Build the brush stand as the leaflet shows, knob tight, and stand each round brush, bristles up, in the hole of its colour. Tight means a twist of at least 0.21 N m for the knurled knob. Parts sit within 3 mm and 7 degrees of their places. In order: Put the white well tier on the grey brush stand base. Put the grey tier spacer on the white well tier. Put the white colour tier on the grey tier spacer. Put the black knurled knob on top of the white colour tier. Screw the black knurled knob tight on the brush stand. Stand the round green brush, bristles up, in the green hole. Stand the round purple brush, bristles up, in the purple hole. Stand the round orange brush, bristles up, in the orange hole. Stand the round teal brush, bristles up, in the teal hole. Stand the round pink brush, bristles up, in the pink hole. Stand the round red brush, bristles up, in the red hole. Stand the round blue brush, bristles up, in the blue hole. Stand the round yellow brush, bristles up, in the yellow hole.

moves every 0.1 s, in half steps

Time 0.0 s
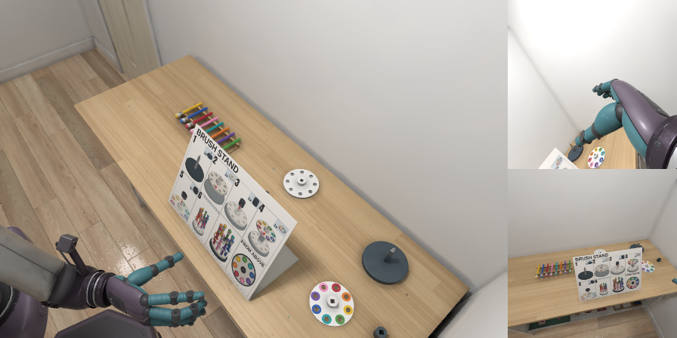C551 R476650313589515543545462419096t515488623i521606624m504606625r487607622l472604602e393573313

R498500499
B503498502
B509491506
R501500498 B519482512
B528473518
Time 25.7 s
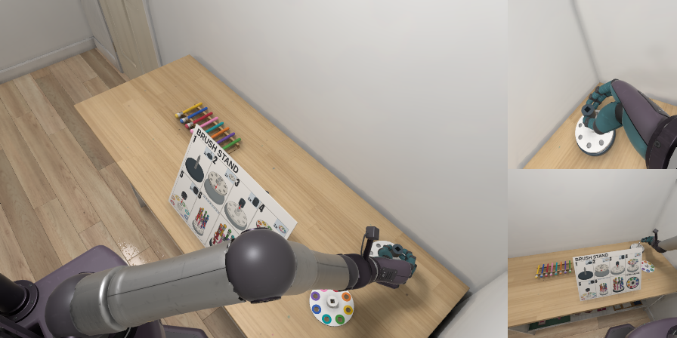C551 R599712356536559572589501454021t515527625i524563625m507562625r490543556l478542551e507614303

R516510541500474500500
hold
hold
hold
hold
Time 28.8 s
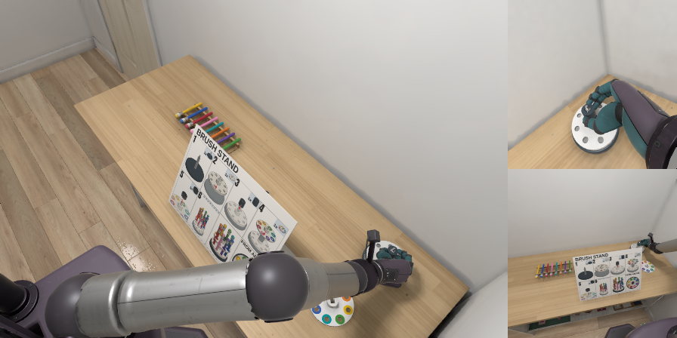C551 R601725359526566571594499467021t516527625i524563625m506562625r490543556l478542551e512626300

R498514499
R500514500
R500514500
R497514500
R497514500
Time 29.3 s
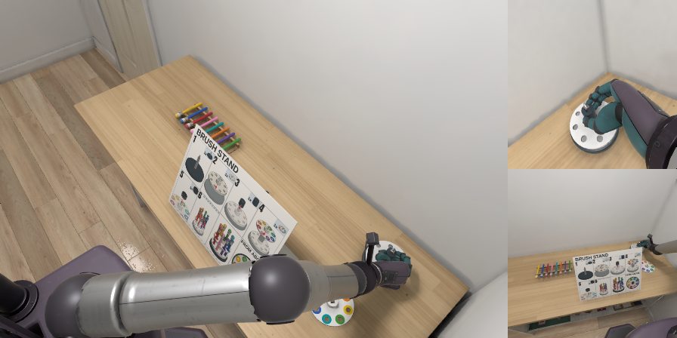C551 R601728359526566571594499467021t516527625i524563625m506562625r490543556l478542551e513628300

R497514500
R498510499
R498506499
hold
hold
R497500500499500502500t500514496i499495499m499492497
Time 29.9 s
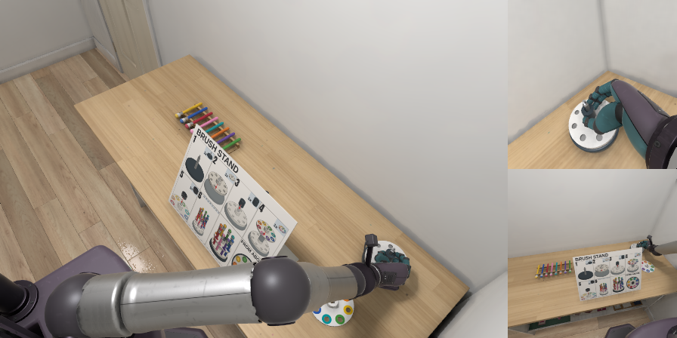C551 R601730359526566571594499467021t516526625i524563625m506562625r490543556l478542551e514630300

Rt500505499i500498500m500497499
Rt500499500i500501500m500501500
R498500499t500497500i500503500m500503500
R497494495t500495500i500505500m500505500
R493486487t499491500i500511500m500513500r500500503l501498502
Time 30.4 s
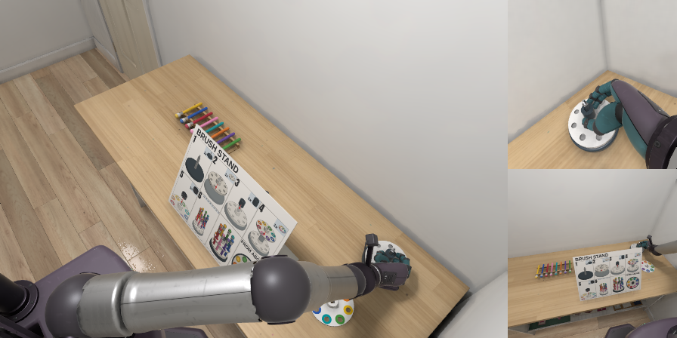C551 R601730359525566571594499467028t516523625i524567625m506565625r490543556l478542551e514630301

R489470473t499494500i500508500m500510500r500499504l500499503
R483458458t499498500r500498507l500498506
R478446444500500503500r500499504
R474436437501504508500r500500503l500500503
R469430439504510524500r500500502l501500502
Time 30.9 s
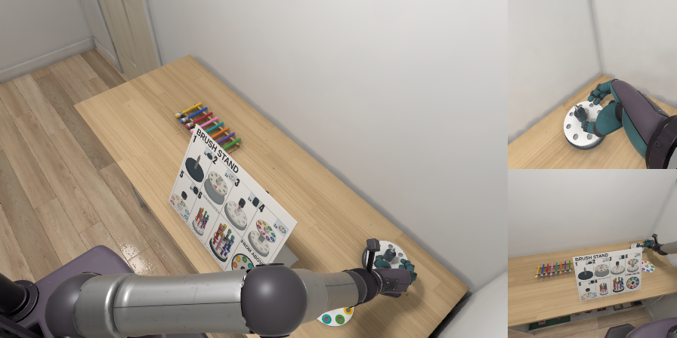C551 R598722351525566570594500466042t515518625i524575625m506575625r490541563l478539557e511622294

R463430447506518541500
R456434456508532563500r500500502
R447438464507544580500r500500502l500500501
R439448471504558591500
R432454476500570592500r500499501e446426618
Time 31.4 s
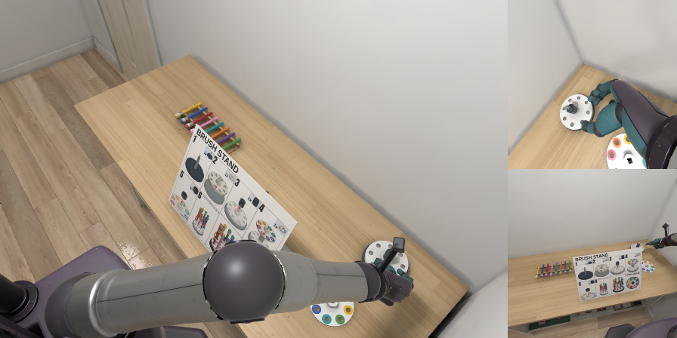C551 R589711342513570570577537448042t515518625i524575625m506575625r490541566l479539559e501604297

R426466476492580589500e455452626
R424478477483588584500e468478618
R421496477474594577500e482504614
R422512478465598569500
R424530480455600562500
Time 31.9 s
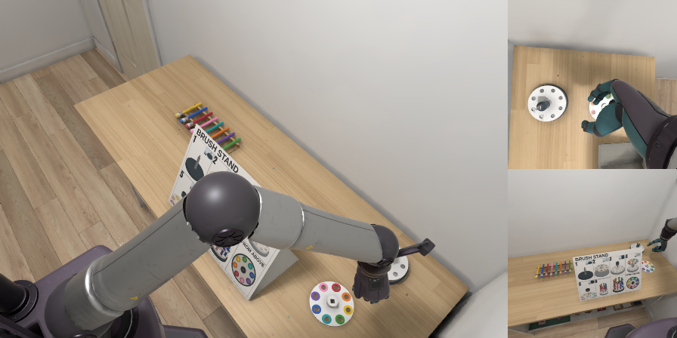C551 R575709337508581558510557418042t515518625i524575625m506575625r490540566l479539560e494599319

R427546482446600554500
R430564485439598546500
R438578488436592538500
R446584490439580531500
R458584492446566523500
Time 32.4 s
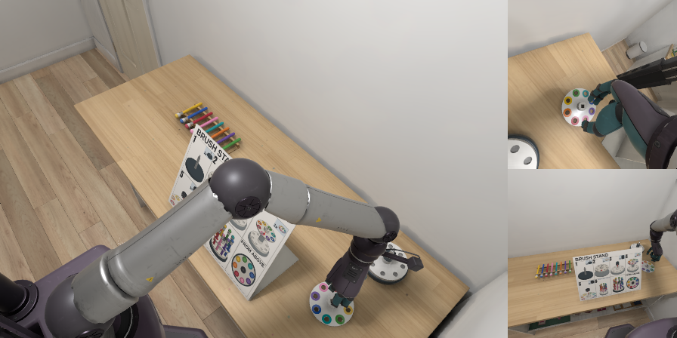C551 R563721333505598519443519420042t515518625i524575625m506575625r490540566l479539560e500616337

R471570495459548516500
R481554495472530509500
R488532498486516504500
hold
hold
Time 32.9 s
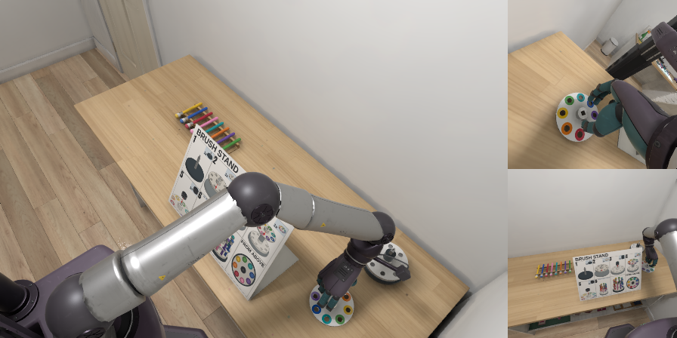C551 R558731332500600500426500433042t515518625i524575625m506575625r490540566l479539560e504631342

hold
hold
R500508497
R501518498
R501532498
R500542500
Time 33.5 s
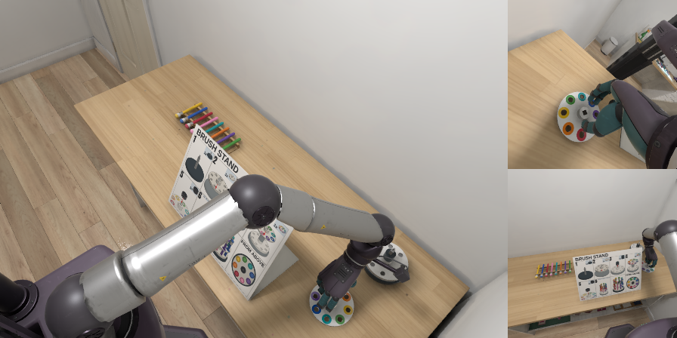C551 R559733332500600500426499433042t515518625i524575625m506575625r490540566l479539560e505633342

R498540499
R498532499
R498520499
R498510499
hold
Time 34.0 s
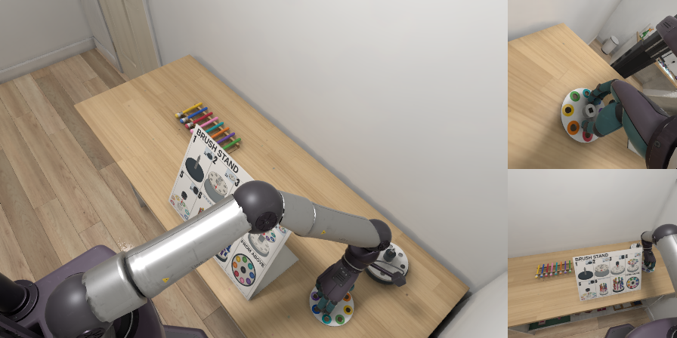C551 R559740332500600500426499433042t515518625i524575625m506575625r490540566l479539560e506638342

hold
hold
Rt500506499i500495500m500496500
hold
Rt500505500i500495500m500496500
Rt500503500i500495500m500496500
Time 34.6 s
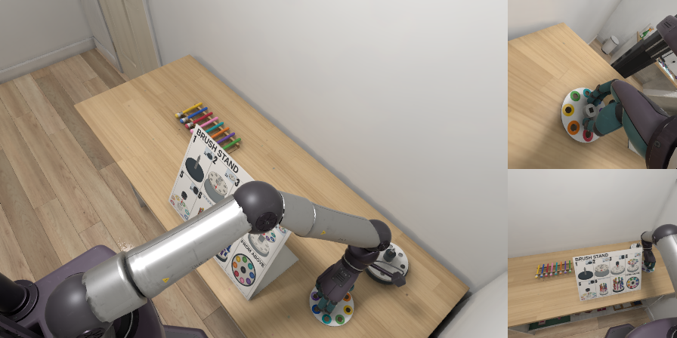C551 R559740332500600500426500433032t515524624i524570625m506571625r490540566l479539560e506638342

Rt500503500i500495500m500496500
Rt500504500i500495500m500496500
Ri500495500m500496500
Rt500501500i500499500m500496500
Rt500499500m500496500
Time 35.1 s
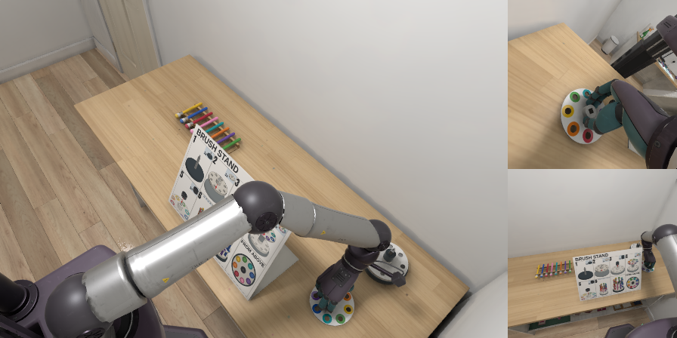C551 R559740332500600500426500433024t515526625i524565626m506565625r490540566l479539560e506638342

Rt500504499i499497499m500499500
R498498499t501512497i499493498m500497498r500500498l500500498
R498494499r500500497l501500497
R498486499t501513497m500496498r500500497
R500472500500496500500t501513497i499493498m500495498r500500497l501501497
R503456503500488500500r500500497
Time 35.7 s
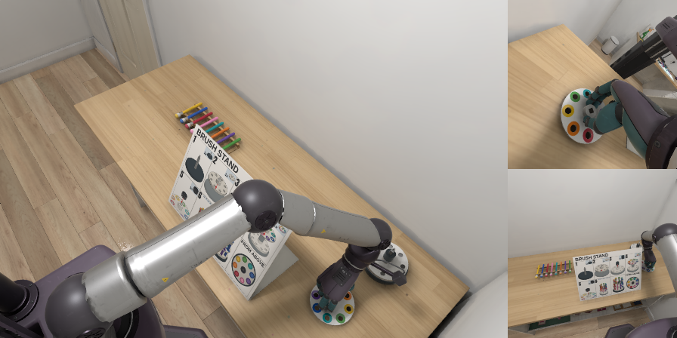C551 R559738332500600500426500433021t515528624i524563625m506565625r491540562l479540556e506637342

R511440509500472500500t501513497r500500497l500500498
R523428516500452500500i498492498m500494498r500500497l500500498e476454514
R538424526501428498500l500500498
R551424536500408500500r500501497l500501498
R562430545500392500500t501514496l500501498
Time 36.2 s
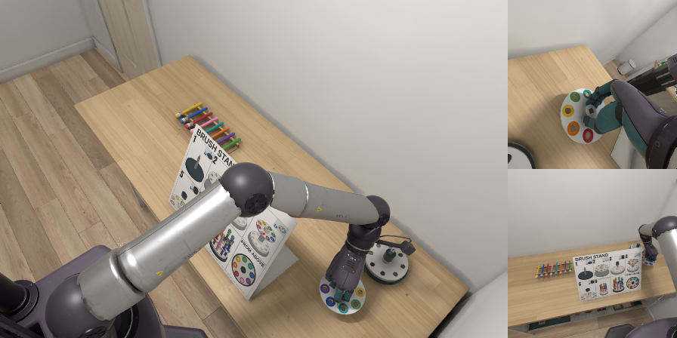C551 R565725336500600500458500409021t515528624i524563625m506565625r491540558l479541552e501628345

R571434552498384499500t502516496r499501498
R577442555498378499500t502517495i499491497m500493498r499501499l500501499
R581448558498376499500t502518495
R583454560498376499500t502517495i498490497r500502499
R585458561500376497500m499492497
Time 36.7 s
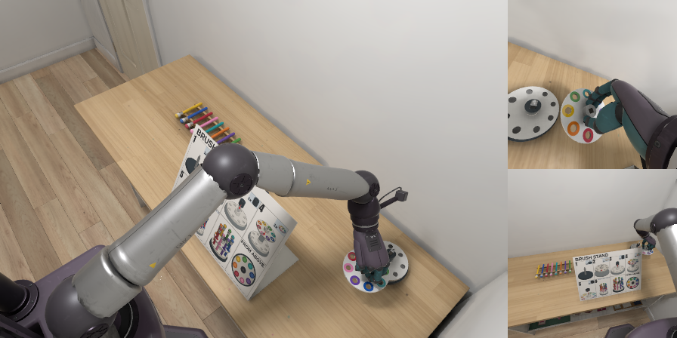C551 R581714347500600500536500407021t515529624i524563625m506565625r490542556l478542551e495619349

R583466560500376497500e500462469
R580470557500376497500
R574480552501380498500
R567488547501386498500
R557498538503400497500
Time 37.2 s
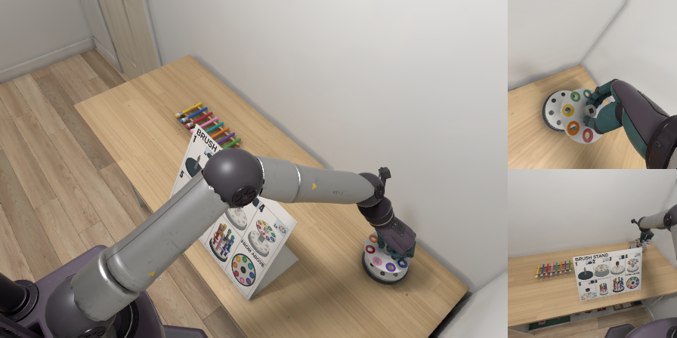C551 R595710357499600499592500460021t515529624i524563625m505565625r490543556l478542551e496613340

R546504529503418497500
R530510520503444497500
R518512509503464497500
R507510503
hold
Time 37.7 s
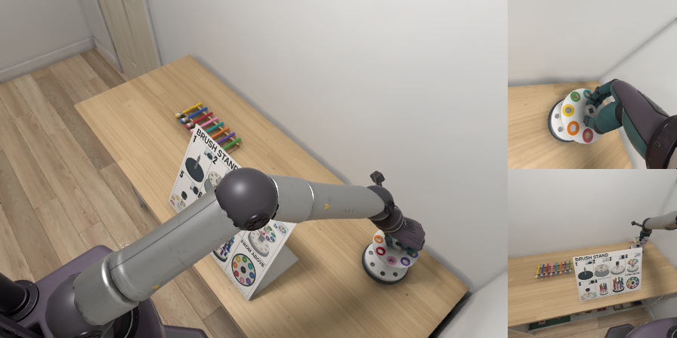C551 R601712360501600500600499492021t515529624i524563625m505565625r490543556l478542551e502615331

hold
R498500499
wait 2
R498500499
R500502500500498500500
R500504500
R500508500501496498500
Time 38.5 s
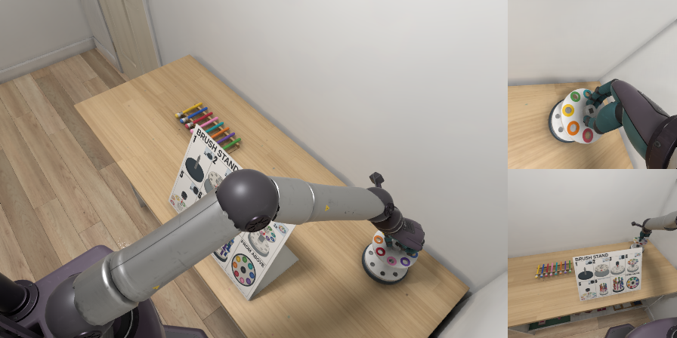C551 R601713361501600500600499493021t515529624i524563625m505565625r490543556l478542551e502615331

R498512499
R498514499
R500514497
R498512499
R498512499
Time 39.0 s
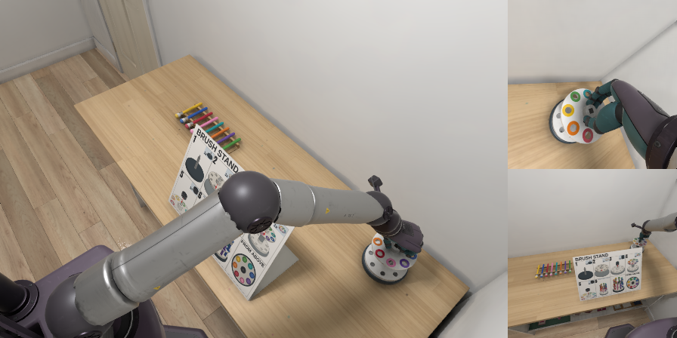C551 R601716361502600501600499495021t515529624i524563625m505565625r490543556l478542551e503616331

R498512499
R498514499
R498514499t501517495
R498514499
R496514499
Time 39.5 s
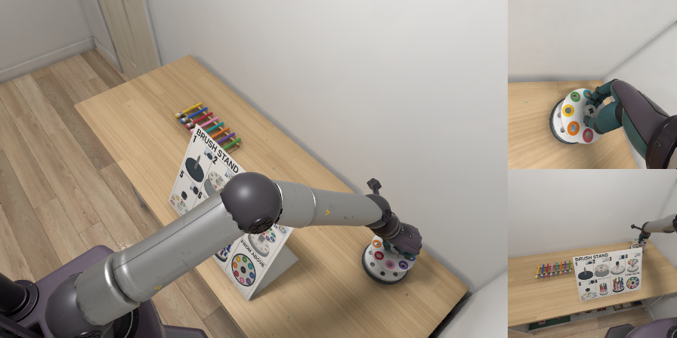C551 R601719361502600501600498495020t515529624i524563625m505565625r490543556l478542551e503618332

R496514499
R498514499
R498514499
R498514499
R498512499
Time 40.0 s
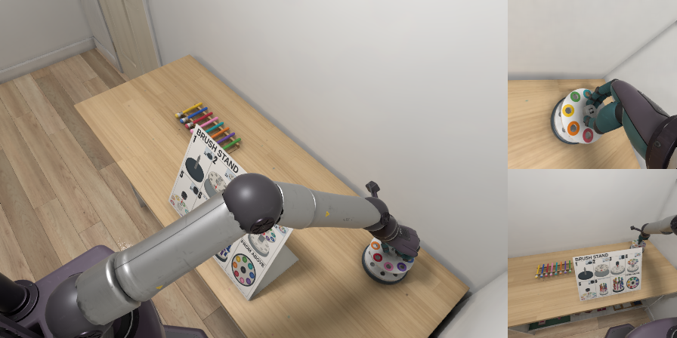C551 R601722361502600501600498495020t515529624i524563625m505565625r490543556l478542551e504620332

R498510499
R498506499
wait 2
Rt500509498i499495499m500496499
Rt501500500i500500501m500499500
Rt500498500i500502500m500502500
R497500497t500496500i500504500m500504500
R497492497t500491500i500512499m500511500r500499502l500499501
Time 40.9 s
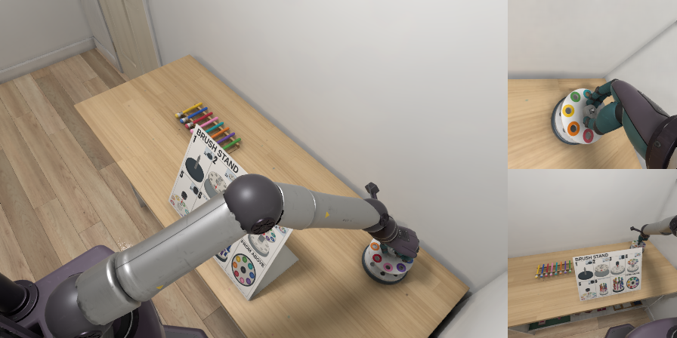C551 R601723361502600501600498495025t514526624i524565626m505567625r490543556l478542551e504621333

R496482499t500489500i500512499r500497503l500499503
R494464501t501491500i500507500m501505500r500498506l500499503
R488448506t501498500i500501500r500499504l501499506
R469436516t500501500l501499505
R449432528t500502500r500500502
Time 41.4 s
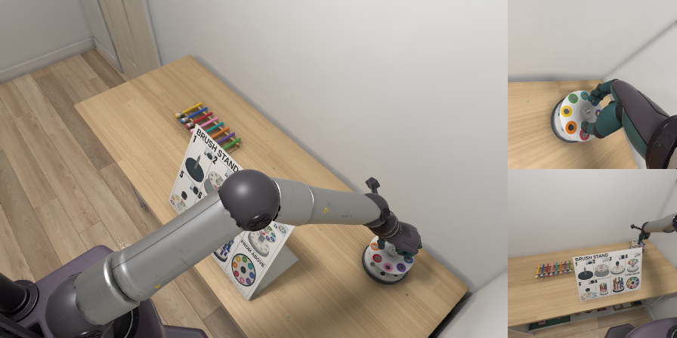C551 R600717361502600501600498495044t515517624i524575625m506575625r490540562l479540557e502616332

R419438543r500500502e444430522
R395448557t500501500r500500502l500499501e430428536
R375462569r500500502e417432549
R367472572r500500502e409440558
R372480569r500500502e413452556
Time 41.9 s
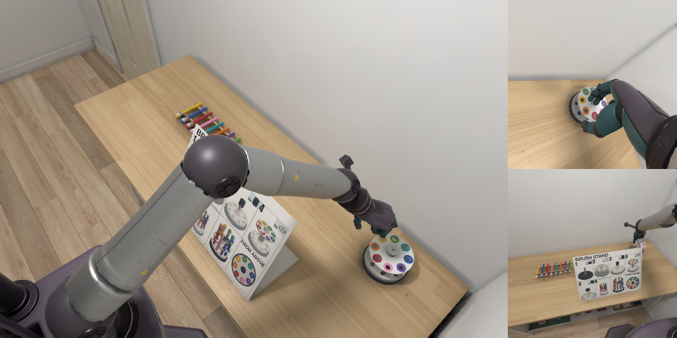C551 R581707372502600501600498495042t515518624i524575625m506575625r490540565l479539559e488602340

R387484560e423462548
R411490546e440474536
R437494534e459484526
R462496518e476492514
Re489498507
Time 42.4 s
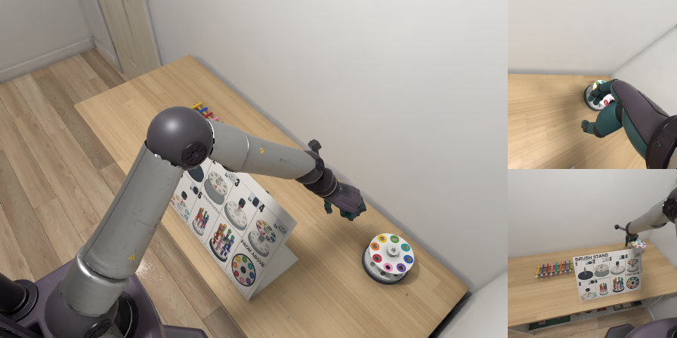C551 R564705382502600501600498494042t515518624i524575625m506575625r490540566l479539559e476597347

hold
hold
hold
hold
B506493500
B516481500
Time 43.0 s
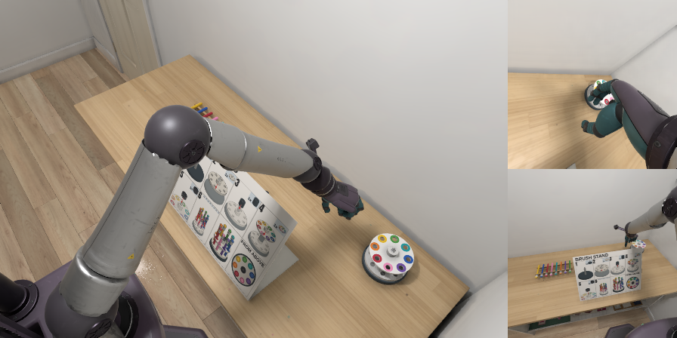C551 R564705382502600501600498495042t515518624i524575625m506575625r490540566l479539559e477597347

R504502498502500501500 B526469500
B530464500
B528466500
B520476500
hold
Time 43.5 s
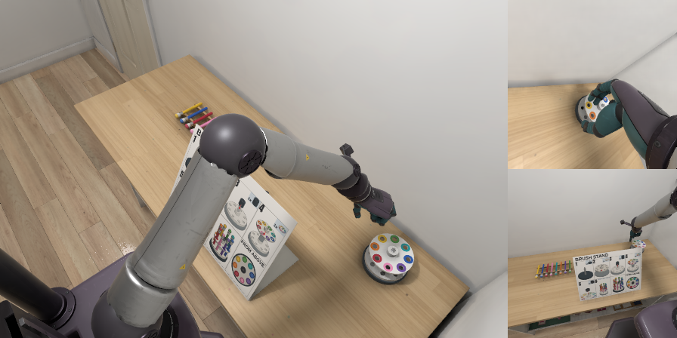C551 R585706378501600502600499495042t515518624i524575625m506575625r490540566l479539559e497597343

hold
hold
hold
R505502497
hold
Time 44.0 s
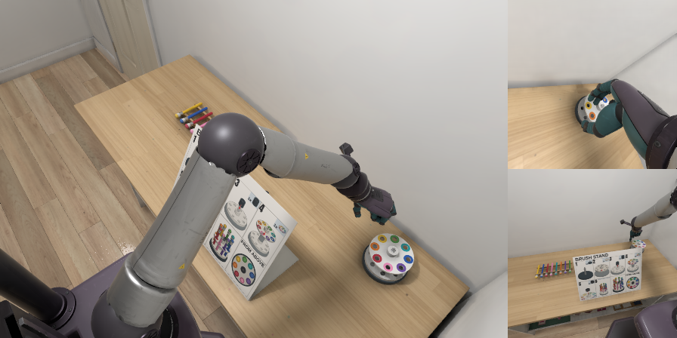C551 R584705378501600501600499495042t515518624i524575625m506575625r490540566l479539559e497597343

hold
hold
R496494505500490497500
R493490515499480492500
R485480529499460486500
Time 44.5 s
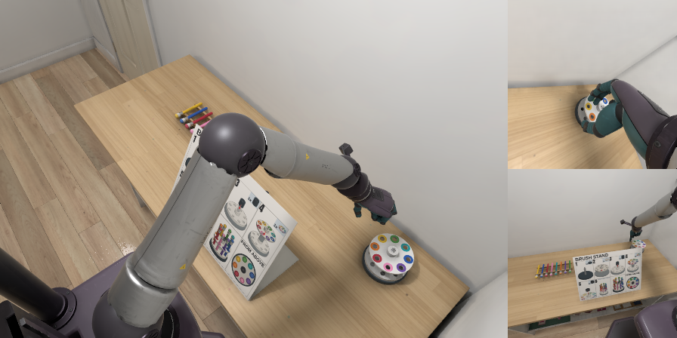C551 R584705379502600501600498498042t515518624i524575625m506575625r490540566l479539559e496596343

R476472542498440480500
R465466556497418475500
R453464567497402469500
R440466575495390468500
R428472576494384469500
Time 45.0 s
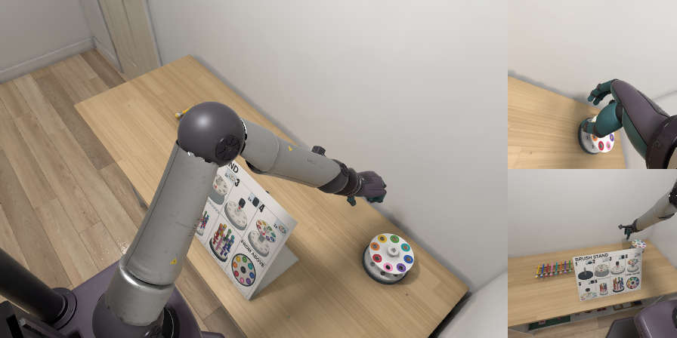C551 R579699390518598504586482548042t515518624i524575625m506575625r490540566l479539559e488593346

R420480574493382474500e485496506
R412488570492382478500e504500495
R405500567491380482500e515506497
R397510563490380484500
R391522558487380487500
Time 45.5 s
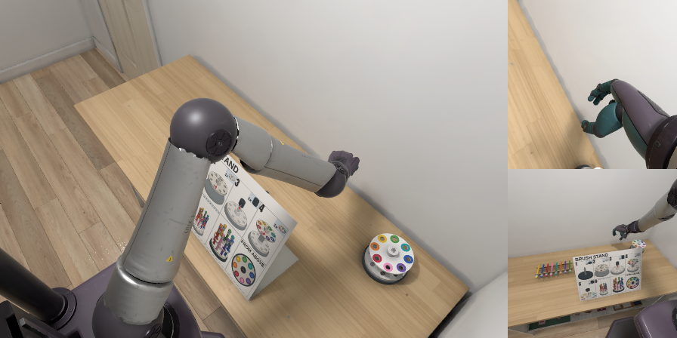C551 R563697405526595516523478595042t515518624i524575625m506575625r490540566l479539559e487593347

R388532553485380490500
R384546548481380495500
R382556544478380498500
R380572537473382501500
R380584531471384505500
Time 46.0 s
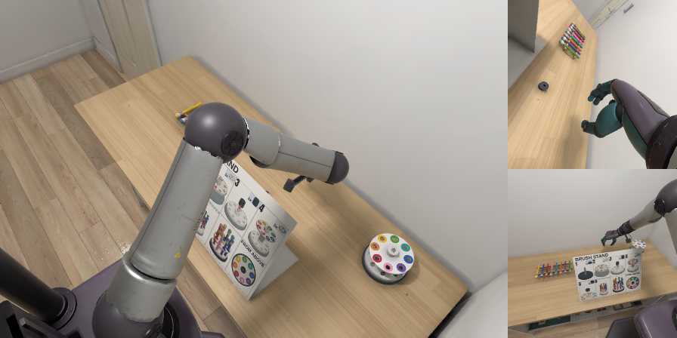C551 R540706416515597520447490584042t515518624i524575625m506575625r490540566l479539559e490601353

R381598522468390505500
R389606516468398508500
R406604508471414507500
R423594502475432505500
R446574500482452503500
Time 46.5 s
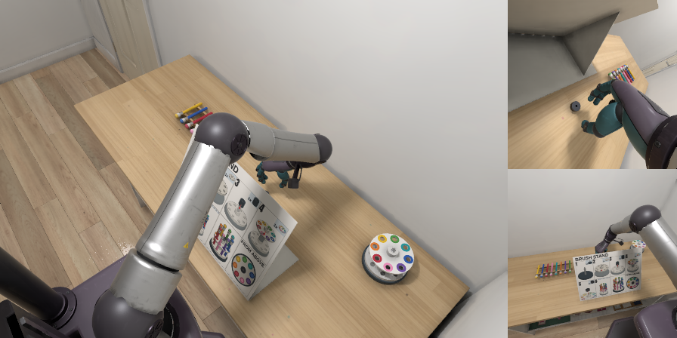C551 R520725419502600506407500536042t515518624i524575625m506575625r490540566l479539559e490620367

R466554498487470503500
R481532498493484502500
hold
hold
hold
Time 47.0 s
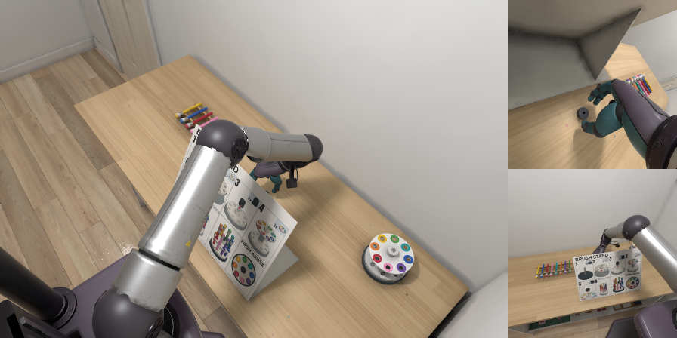C551 R515732419500600500403500523042t515518624i524575625m506575625r490540566l479539559e489627371

hold
hold
hold
R503498497
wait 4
R500506497
R500516497
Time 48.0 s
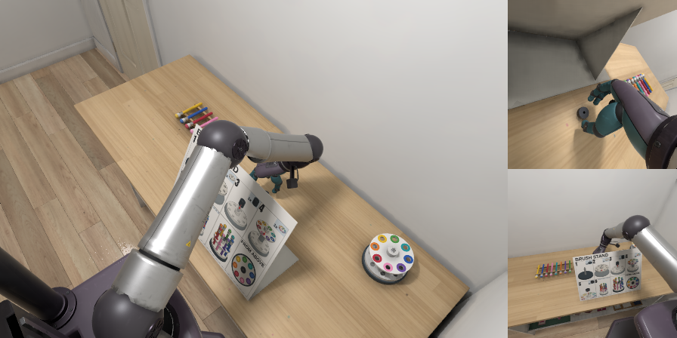C551 R515733419500600500403500523042t515518624i524575625m506575625r490540566l479539559e490628371

R500530497
R500540497
R498538499
R498532499
R498518499
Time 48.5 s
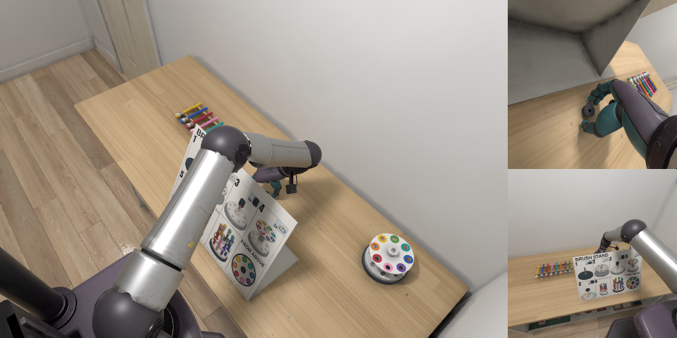C551 R515740419500600500403500523042t515518624i524575625m506575625r490540566l479539559e491633372

hold
hold
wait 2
Rt500505500i500495500m500495500
hold
Ri500495500m500495500
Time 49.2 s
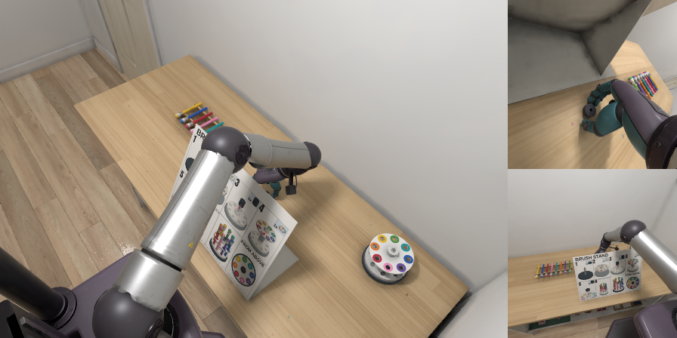C551 R515740419500600500403500523035t515522624i524571625m506571625r490540566l479539559e491633372

Rt500504500i500495500m500495500
Rt500504500i500495500m500495500
Rt500504500i500495500m500495500
Rt500504500i500495500m500495500
Rt500504500i500495500m500495500
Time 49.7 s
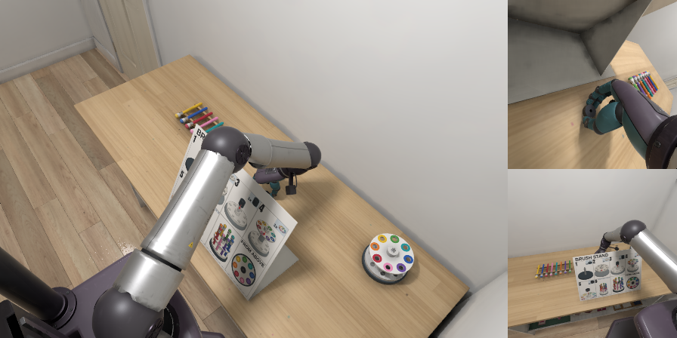C551 R515740419500600500403500523023t515526624i524564625m506564625r490540566l479539559e491633372

Rt500501500i500499500m500499500
Rt500508498i499498499m500498499r500500499
Rt501515496i499495498m500495497r500500497l501500498
R500500497t501518495i499492498m500493497
Rt501516495i499492497r500500497l501501497
